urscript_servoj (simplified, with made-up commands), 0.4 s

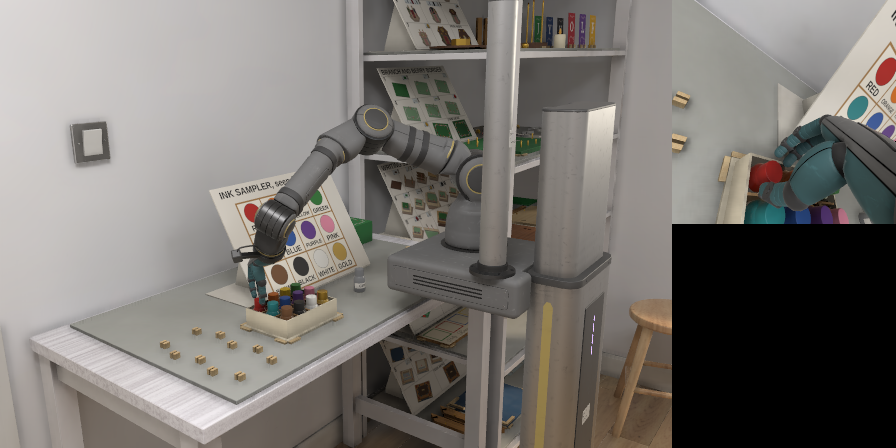R joints -38 60 43 79 -76 80 133, 350 404 79, 0 0 -100, 87 -50 0, 31, tips 13 18 104, 18 62 105, 3 61 105. Torso joints 583. Base. Camera -578 1282 559, 61 -75 -25, -78 -63 -2
servoj([-0.6709, 1.0558, 0.7543, 1.3818, -1.3304, 1.4046, 2.3126])
rq_move(158)
set_thumb([0.013, 0.018, 0.104])
set_index([0.018, 0.062, 0.105])
set_middle([0.003, 0.061, 0.105])
set_torso([0.583])
set_base([0.000, 0.000, 0.0000])

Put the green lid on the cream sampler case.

servoj([-0.4584, 0.8135, 0.8641, 1.5951, -1.2742, 1.3971, 2.2090])
rq_move(147)
set_thumb([0.013, 0.016, 0.104])
set_index([0.018, 0.063, 0.105])
set_middle([0.003, 0.062, 0.105])
set_base([0.000, 0.000, 0.0001])
